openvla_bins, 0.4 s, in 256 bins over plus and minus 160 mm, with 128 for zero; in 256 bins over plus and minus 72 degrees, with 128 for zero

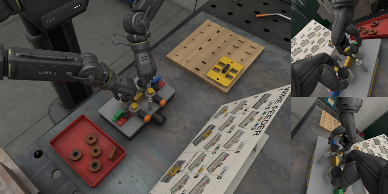R -68 -3 832, -1 59 81, 97 -19 15, 24, tips 12 14 105, 12 64 105, 5 37 61, -8 34 53, -18 34 47. L -12 -57 868, -1 57 82, -32 -78 54, 24, tips 14 -15 104, 13 -65 105, 6 -37 61, -9 -35 53, -19 -34 48. Base. Camera 778, 0 -58 -82

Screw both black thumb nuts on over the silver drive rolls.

127 129 128 129 88 71 47 128 133 128 128 123 128 128 128 128 128 128 129 128 127 130 128 128 127 128 88 71 53 127 124 128 128 133 128 128 128 128 128 128 129 128 128 129 128 128 128
